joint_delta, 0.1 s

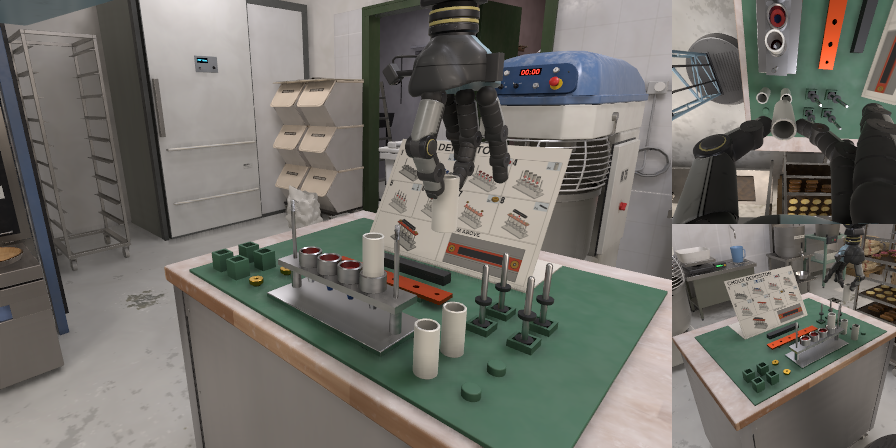R joints 4 39 -3 131 12 9 -7, 528 -55 1174, 1 -1 -100, 98 -19 1, 28, tips 0 -27 175, 30 108 170, 0 24 178, -30 95 176. Torso joints 895. Camera -15 -260 1277, 78 56 -28, 58 -82 -2

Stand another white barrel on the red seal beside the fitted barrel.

R416486485499520520551485t500514496i500501499m500479493r500500500
